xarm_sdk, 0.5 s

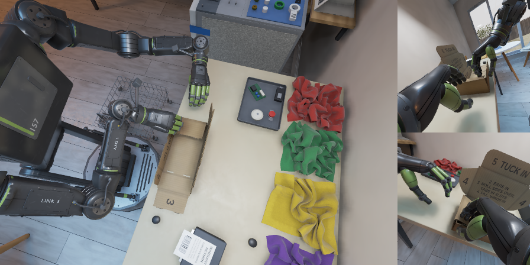R 416 121 872, 22 31 -93, 97 -19 17, 24, tips 15 27 124, 21 67 125, 4 66 125, -12 67 121, -27 69 109. L 475 213 884, -15 -63 -76, -25 77 -59, 49, tips 15 -15 124, 21 -79 125, 4 -79 125, -13 -80 122, -27 -82 109. Base. Camera 565 -213 1615, -6 37 -93, 99 12 -1
right.set_servo_cartesian([415.7, 121.4, 872.1, 169.8, -19.8, 82.3])
right.set_gripper_position(214)
right.move_thumb(14.7, 27.4, 124.3)
right.move_index(21.1, 66.8, 124.7)
right.move_middle(4.1, 66.3, 124.7)
right.move_ring(-12.0, 67.2, 121.1)
right.move_little(-27.2, 69.0, 109.4)
left.set_servo_cartesian([474.9, 213.3, 883.8, -142.5, -15.7, -173.8])
left.set_gripper_position(435)
left.move_thumb(15.3, -14.8, 124.2)
left.move_index(20.9, -78.9, 125.5)
left.move_middle(4.5, -79.0, 125.1)
left.move_ring(-12.6, -80.3, 121.7)
left.move_little(-27.1, -81.8, 109.2)
base.move(0.0, 0.0, 0.0)

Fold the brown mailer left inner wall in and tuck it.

right.set_servo_cartesian([415.5, 120.6, 866.8, 170.6, -19.4, 82.1])
right.set_gripper_position(222)
right.move_thumb(14.8, 27.0, 124.1)
right.move_index(21.1, 66.7, 125.7)
right.move_middle(3.9, 68.6, 126.2)
right.move_ring(-12.0, 67.2, 121.0)
right.move_little(-27.6, 68.6, 109.4)
left.set_servo_cartesian([467.9, 164.6, 871.5, -144.8, -0.3, -187.6])
left.set_gripper_position(439)
left.move_thumb(15.4, -14.3, 124.3)
left.move_index(20.9, -79.1, 125.5)
left.move_middle(4.4, -79.6, 125.2)
left.move_ring(-12.7, -80.1, 121.7)
left.move_little(-27.1, -81.7, 109.2)
base.move(-0.1, 0.0, 0.0)
